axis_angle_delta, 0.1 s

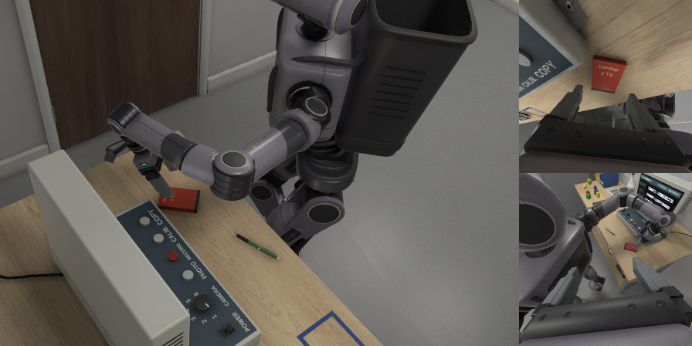R 317 -41 405, -34 75 -57, 87 48 10, 94. L 362 372 80, -47 -1 -88, 4 -100 -1, 78. Camera 154 1294 1153, -1 -68 -74, -99 -11 11

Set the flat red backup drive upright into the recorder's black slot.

right position: 0.0 0.0 0.0
left position: -0.3 0.0 -0.9
